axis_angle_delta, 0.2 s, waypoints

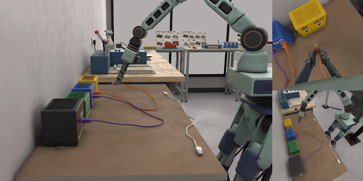R 643 -239 946, 40 -9 -91, -21 -98 1, 16. Base. Camera 607 1280 1244, -4 -97 -23, -100 4 0

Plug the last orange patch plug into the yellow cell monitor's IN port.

position: 2.9 0.5 -0.6; rotation: 0.05 -0.05 1.00 7.7; gripper: 0.0
base: 0.0 0.0 0.0
